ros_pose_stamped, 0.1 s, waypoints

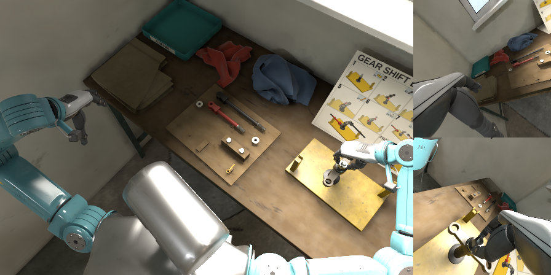R 498 -420 953, 1 0 -100, 41 91 0, 8, tips 14 31 124, 16 63 125, 7 45 62. L 378 278 1161, 0 0 -100, -100 0 0, 96, tips 15 12 123, 21 -106 124, 4 -106 125. Base. Camera 76 -144 1830, 43 16 -89, 24 -97 -5
right_pose: {position: {x: 0.4984, y: -0.4198, z: 0.9535}, orientation: {x: 0.210, y: 0.978, z: -0.001, w: 0.003}}
right_gripper: {position: 0.0081}
right_thumb: {thumb_x: 0.0140, thumb_y: 0.0309, thumb_z: 0.1242}
right_index: {index_x: 0.0155, index_y: 0.0631, index_z: 0.1252}
right_middle: {middle_x: 0.0065, middle_y: 0.0449, middle_z: 0.0624}
left_pose: {position: {x: 0.3776, y: 0.2778, z: 1.1612}, orientation: {x: 0.707, y: -0.707, z: 0.000, w: 0.000}}
left_gripper: {position: 0.0960}
left_thumb: {thumb_x: 0.0152, thumb_y: 0.0120, thumb_z: 0.1231}
left_index: {index_x: 0.0212, index_y: -0.1057, index_z: 0.1242}
left_middle: {middle_x: 0.0041, middle_y: -0.1062, middle_z: 0.1253}
base: {forward: 0.0000, left: 0.0000, turn_left: 0.000}

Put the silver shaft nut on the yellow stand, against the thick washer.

right_pose: {position: {x: 0.4987, y: -0.4197, z: 0.9530}, orientation: {x: 0.456, y: 0.890, z: 0.004, w: 0.001}}
right_gripper: {position: 0.0000}
right_thumb: {thumb_x: 0.0145, thumb_y: 0.0401, thumb_z: 0.1219}
right_index: {index_x: 0.0166, index_y: 0.0545, index_z: 0.1229}
left_pose: {position: {x: 0.3780, y: 0.2778, z: 1.1611}, orientation: {x: 0.707, y: -0.707, z: 0.000, w: 0.000}}
base: {forward: 0.0001, left: -0.0001, turn_left: 0.000}
